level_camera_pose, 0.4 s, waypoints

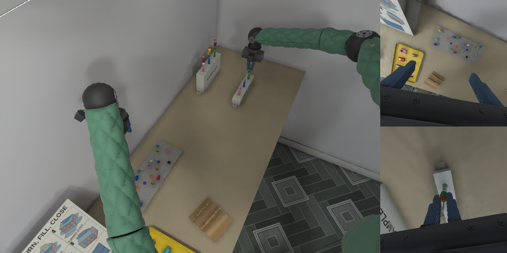R 323 998 1172, 0 100 0, 88 0 -47, 13. L -246 702 465, 0 100 0, 33 0 94, 110. Base. Camera 1123, -2 80 60, 100 2 0
R581750543500600500588500453013 L438675366500600500533500594110 B500500500

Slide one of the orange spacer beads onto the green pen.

R581750543500600501588500452023
